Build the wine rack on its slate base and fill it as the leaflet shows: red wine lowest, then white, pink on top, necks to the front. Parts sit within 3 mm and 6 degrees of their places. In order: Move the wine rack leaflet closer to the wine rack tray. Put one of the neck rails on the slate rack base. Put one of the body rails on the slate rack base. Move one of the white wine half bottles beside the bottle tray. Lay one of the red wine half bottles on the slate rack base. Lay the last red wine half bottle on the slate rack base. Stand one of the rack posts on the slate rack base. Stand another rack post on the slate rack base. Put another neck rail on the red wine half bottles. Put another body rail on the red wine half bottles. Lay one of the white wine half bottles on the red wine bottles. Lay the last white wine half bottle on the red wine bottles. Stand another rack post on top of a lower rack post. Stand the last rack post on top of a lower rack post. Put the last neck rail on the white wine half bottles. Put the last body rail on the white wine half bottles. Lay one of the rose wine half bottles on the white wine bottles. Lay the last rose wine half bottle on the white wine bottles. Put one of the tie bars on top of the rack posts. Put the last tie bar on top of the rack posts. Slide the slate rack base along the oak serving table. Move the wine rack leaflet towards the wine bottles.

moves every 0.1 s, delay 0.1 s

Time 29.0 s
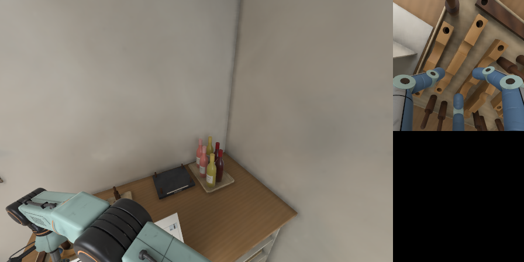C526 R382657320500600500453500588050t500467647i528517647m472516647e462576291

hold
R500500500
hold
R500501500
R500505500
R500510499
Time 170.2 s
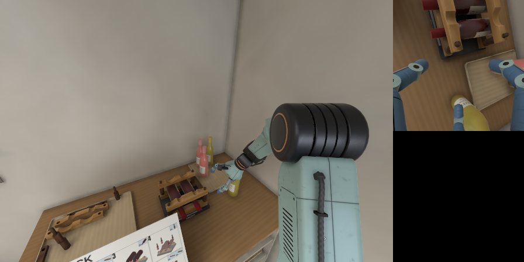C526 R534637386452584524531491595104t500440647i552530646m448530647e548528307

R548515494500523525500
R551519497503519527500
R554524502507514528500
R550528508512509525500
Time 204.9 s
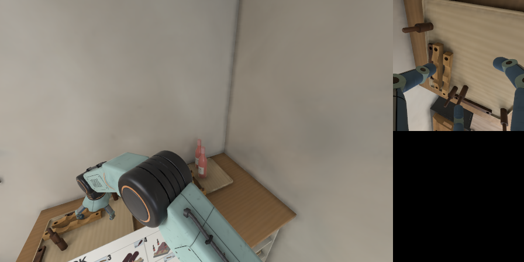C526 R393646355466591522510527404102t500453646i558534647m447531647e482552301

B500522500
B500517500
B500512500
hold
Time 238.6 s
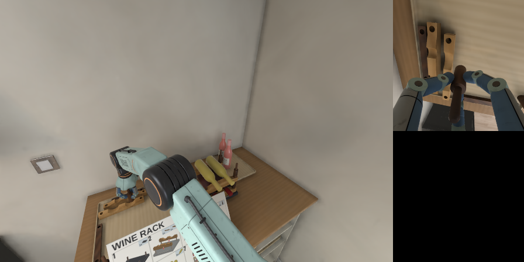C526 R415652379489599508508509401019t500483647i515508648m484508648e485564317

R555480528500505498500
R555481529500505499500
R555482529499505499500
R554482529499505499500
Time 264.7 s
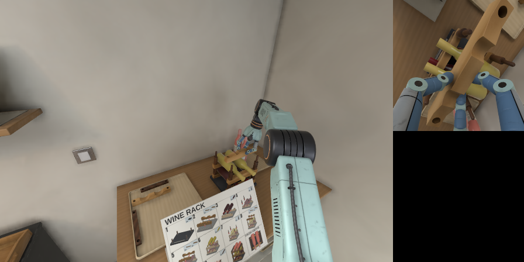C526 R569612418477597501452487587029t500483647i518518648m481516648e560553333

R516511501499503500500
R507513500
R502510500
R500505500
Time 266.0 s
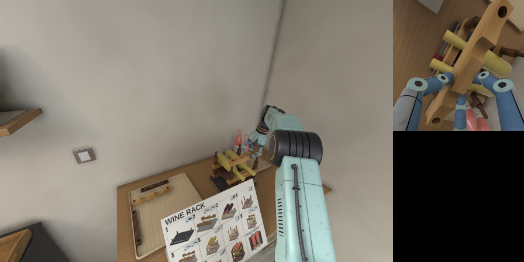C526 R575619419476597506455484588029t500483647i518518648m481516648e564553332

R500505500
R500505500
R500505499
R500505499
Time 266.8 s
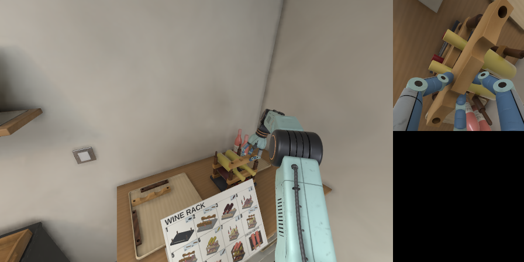C526 R575624418476597506455483588029t500483647i518518648m481516648e564553332

R500506500
R500505500
R500505500
R500505500
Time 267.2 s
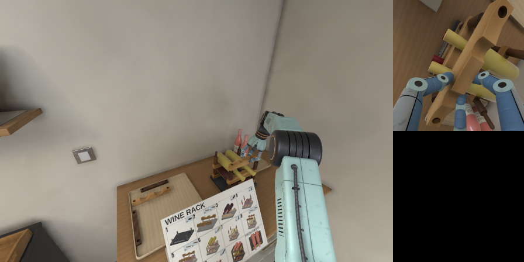C526 R575626418476597506455483588029t500483647i518518648m481516648e564554333

R500506500
R500505500
R500505500
R500505500
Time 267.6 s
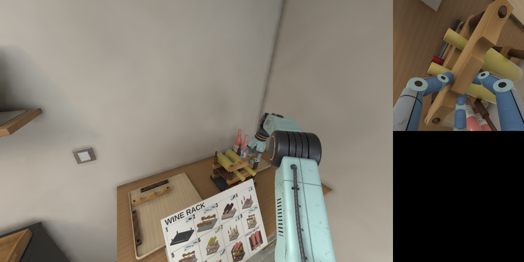C526 R575629418476597506455483588029t500483647i518518648m481516648e564554333

R500505500
R500504500
R500503500
R500503499
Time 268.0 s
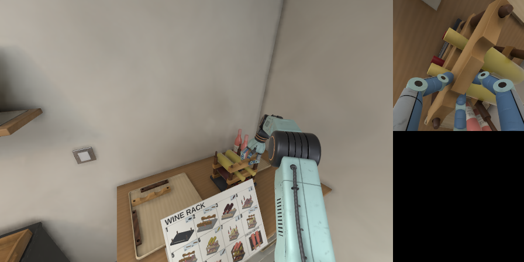C526 R575631419476597506455483588029t500483647i518518648m481516648e564555333

hold
hold
hold
R500501500t500521489i491488495m501495499
Rt500508497i498495499m500498500
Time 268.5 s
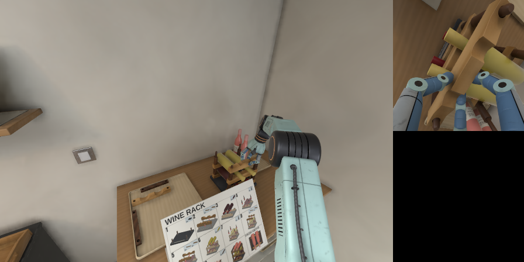C526 R575631418476597506455483588029t500483647i518518648m481516648e564555333

Rt500499500i501500500m499500500
Rt500496500i503500500m498500500
Rt500494500i505501500m496501500
Rt500481499i515504498m486504498
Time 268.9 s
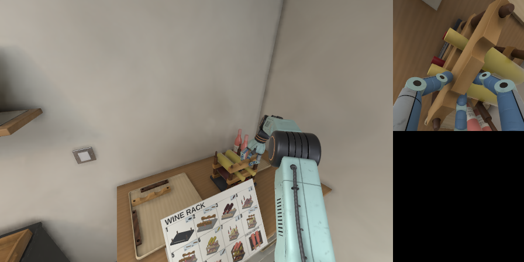C526 R575631418476597506455483588034t500481647i519520648m479519648e564555333

Rt500479499i518503498m485503498
Rt500486499i512500498m491500498
Rt500496500i504498500m498499500
Ri498497500m501498500
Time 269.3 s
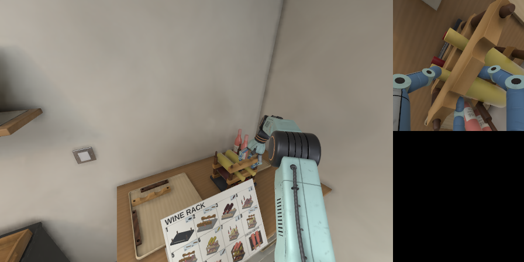C526 R575631418476597506455483588063t500461646i534522646m466521647e564555333

hold
Rt500501500i498498500m501499500
hold
hold
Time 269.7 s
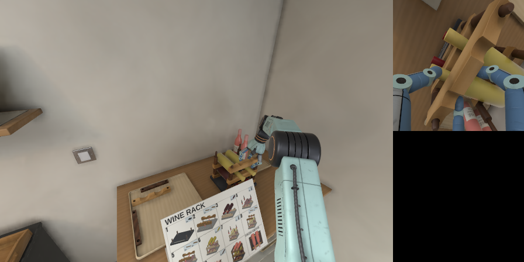C526 R575631418476597506455483588060t500463647i533520647m468519647e564555333

R500499500
R500493500
R499486500
R496479499501499500500
R491474499501498500500
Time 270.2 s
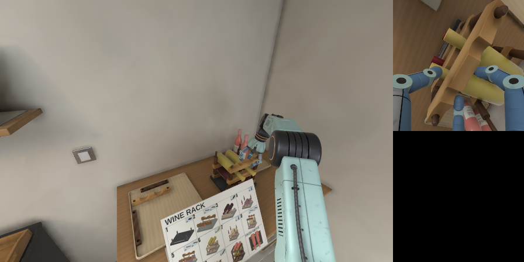C526 R575628418476597506455483588059t500463647i532519647m468519647e564554333

R474473497501498500500
R456479495500498499500
R444485494500499498500
R437491493500501498500
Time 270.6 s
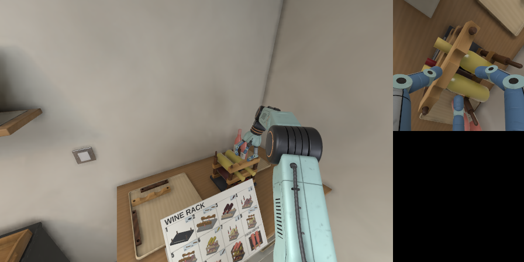C526 R564618417476597507453483586059t500463647i532519647m468519647e558548329

R436497493500503498500
R436500492500503498500
R435503492501503498500
R435506491501502498500
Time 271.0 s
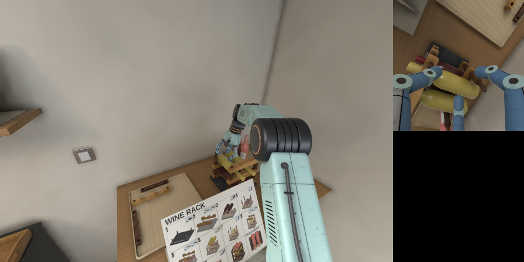C526 R540616415480598507454484588059t500463647i532519647m468519647e545541324

R436510492500501498500
R437511493501501498500
R438514493501501498500
R438516493501501498500
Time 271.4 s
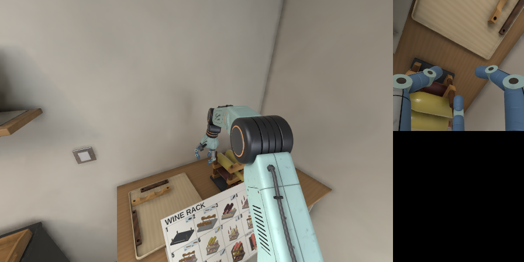C526 R509620411484598509456485589059t500463647i532519647m468519647e532539321

R438518493501501498500
R440519493501501498500
R441521493501501498500
R440524492501501498500
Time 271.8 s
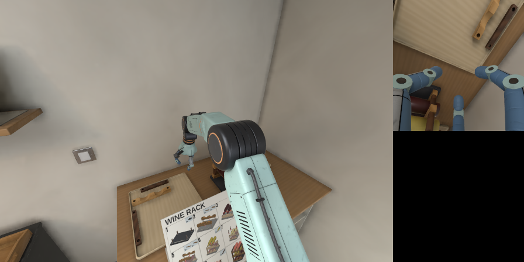C526 R486626408488599510457485589059t500463647i532519647m468519647e520544322

R441527493501501498500
R443529494501501498500
R445531494501500499500
R449532494501498499500
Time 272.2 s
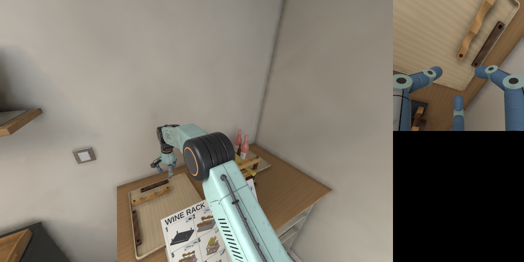C526 R457639405492599512458486590059t500463647i532519647m468519647e505554325

R455532494501497499500
R463531496501497500500
R474528497501497500500
R484524498
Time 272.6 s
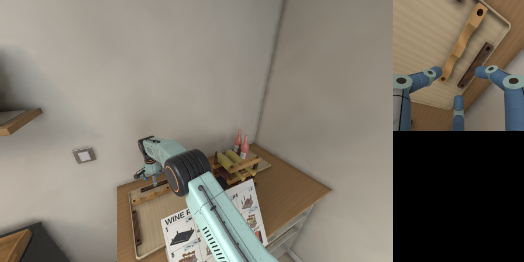C526 R438652402494599512455486588059t500463647i532519647m468519647e493569327

R492517499500499501500
R498511500500499501500
R500505501
hold
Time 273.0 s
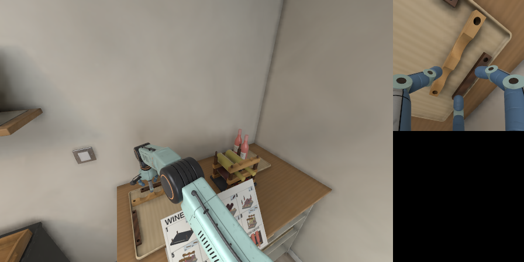C526 R433660401493599512453486587059t500463647i532519647m468519647e490576328

hold
hold
R501504500t500503499i496498499m504497499
R501510500t500513496i484491495m516490494
R500519500t500505499i494496499m506496498
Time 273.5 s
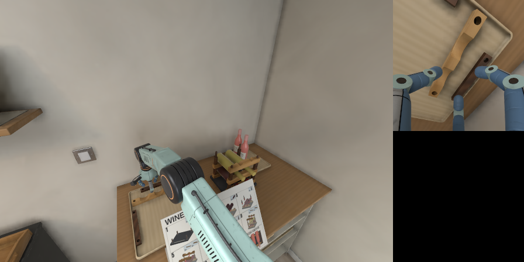C526 R433661402493599512453486587058t500463647i532519647m468519647e490576328

R500525500t500514496i483490494m517490494
R501527500t500496502i506503502m493504503
R501525500500501500500
R501521500t500492503i510506504
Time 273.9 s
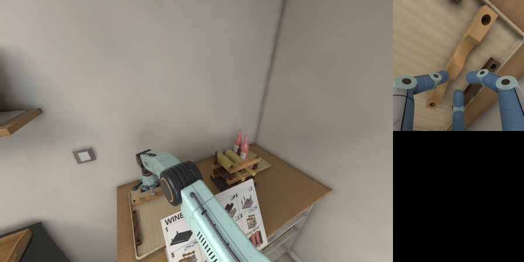C526 R433671402493599512453486587029t500475644i518511643m482510643e489580330

R500516500
R500512500
R499507500
hold
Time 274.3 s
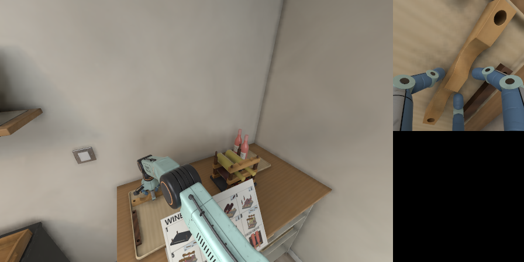C526 R433679402493599512454486588049t500467647i528516647m471516646e488585331

R500501500
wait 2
Rt500511500i492495500m509495500
Rt500515500i490494500m511494500
Rt500520497
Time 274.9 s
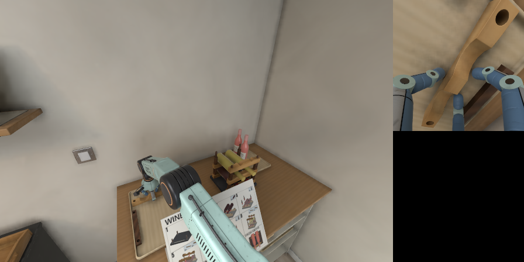C526 R433679402493599512454486588047t500469647i527516647m472516647e488585331

Rt500522494
Rt500523492i493494498m508493498
Rt500523491i490489497m510488497
Rt500524489i489483495m510483495
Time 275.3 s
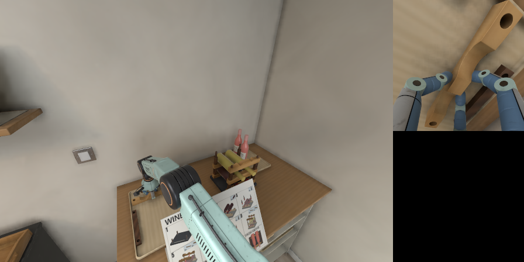C526 R433679402493599512454486588032t500482647i521517648m479517648e488585331

Rt500524488i490478493m510478493
Ri489477491m511477491
Ri489477491m511477491
hold
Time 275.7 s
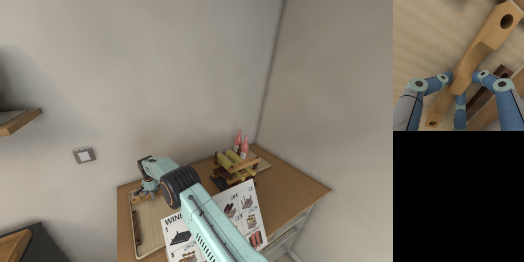C526 R433679402493599512454486588030t500482648i520516649m480516649e488585331

hold
R500496499
R500490499
R499481500
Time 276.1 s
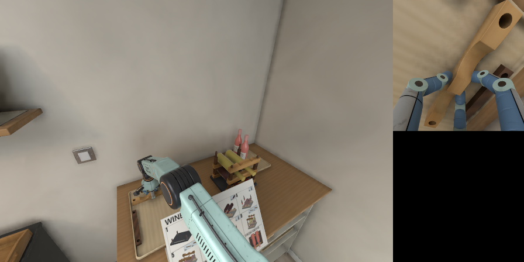C526 R433679401493599512454486588029t500481649i520515648m481515648e488585331

R499476500
R500476500
R500480500
R500487500
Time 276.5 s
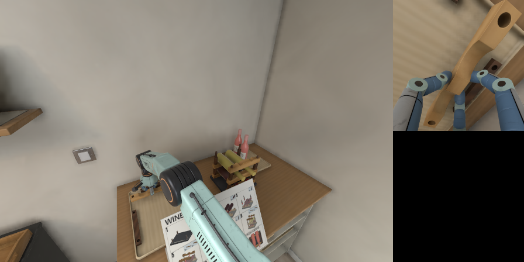C526 R433670401493599512454486588029t500480649i520514648m481514648e489580329

R500493500
R500499500
R500503500
hold
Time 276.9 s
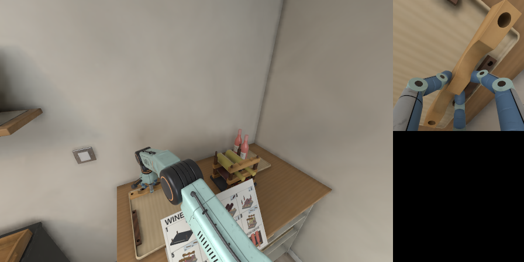C526 R433666401493599512454486588029t500480649i520514648m481514648e489578329

hold
hold
hold
B500497500
B500493500
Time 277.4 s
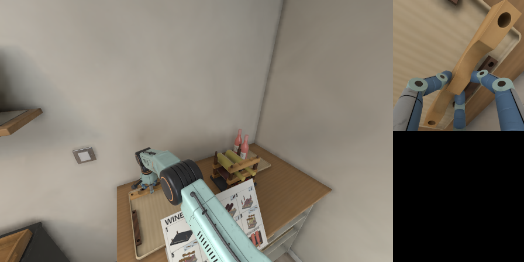C526 R433667401493599512454486588029t500480649i520514648m481514648e489578329

B500488500
B500483500
B500479500
B500476499
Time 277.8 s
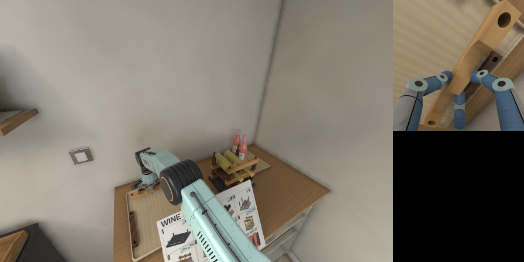C526 R433667401493599512454486588029t500480649i520514648m481514648e489578329

B499473499
B499469500
B500466500
B500464500
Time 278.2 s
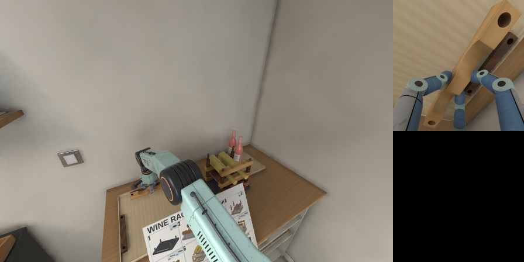C526 R433667401493599512454486588029t500480649i520514648m481514648e489578329

B500464499
B499464499
B499463500
B500463500
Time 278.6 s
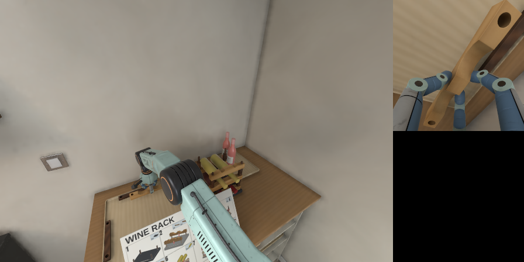C526 R433667401493599512454486588029t500480649i520514648m481514648e491578330

B500465500
B500466499
B499469499
B499472500
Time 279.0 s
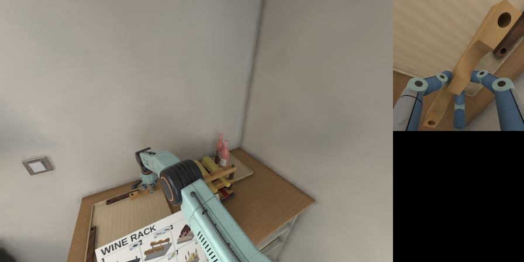C526 R433667401493599512454486588029t500480649i520514648m481514648e489578329

B500476500
B500479500
B500484500
B500489500
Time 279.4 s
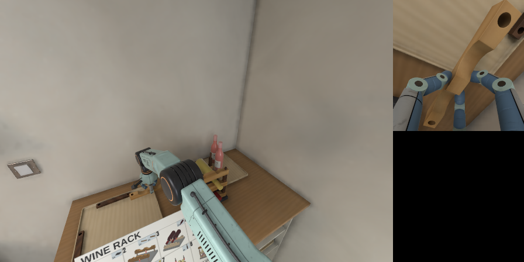C526 R433667401493599512454486588029t500480649i520514648m481514648e490578330

B500493500
hold
hold
hold
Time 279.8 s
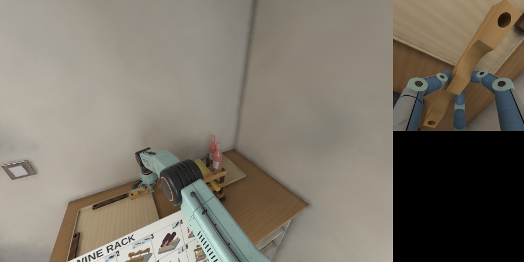C526 R433667401493599512454486588029t500480649i520514648m481514648e489578329

hold
hold
R505496502500501500500
R509490504
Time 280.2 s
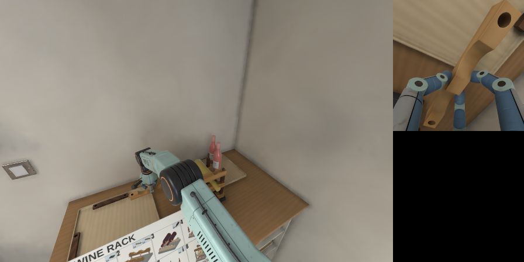C526 R433667401493599512454486588029t500480649i520514648m481514648e489578329

R513479512502502501500
R515469521503502502500
R515460529505502503500
R515455534506501503500
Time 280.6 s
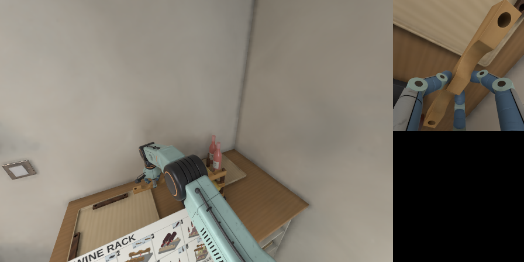C526 R438658407492599515456483588029t500480649i520514648m481514648e493574330

R515452535507500503500
R519451534507499503500
R525451529506499502500
R531452522504499501500
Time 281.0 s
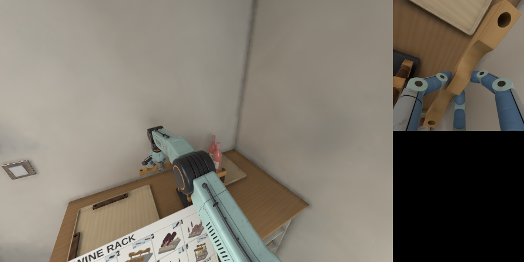C526 R445638422488596524458473586029t500480649i519514648m481514648e499572333

R538455511501500499500
R544460499498500497500
R550466488495500496500
R551473479492500495500
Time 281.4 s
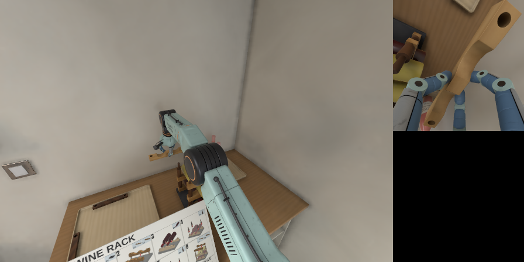C526 R461619427488596526457471585029t500480649i519514648m481514648e507564333

R551478472490500495500
R550481468489500495500
R545485465489500495500
R541489465489500496500
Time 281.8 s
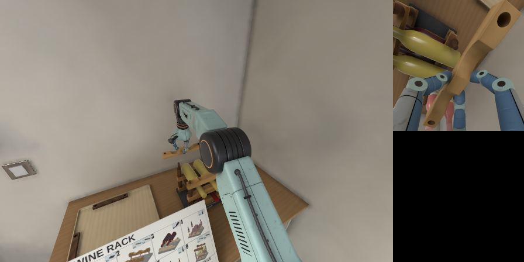C526 R483609416494599514455485588029t500480649i519514648m481514648e518548326

R536494470490501496500
R531499477492501497500
R524505487493501498500
R517510498495501498500
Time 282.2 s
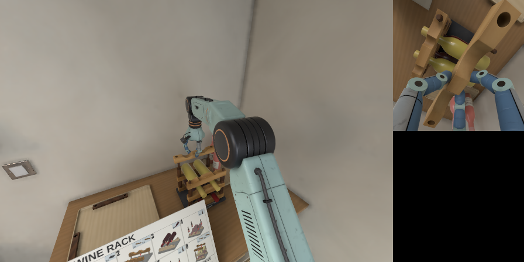C526 R498605404499600502455497589028t500480649i519514648m481514648e525539319

R505517514
R496521527500500500500
R490521533502499501500
R488518534504499501500
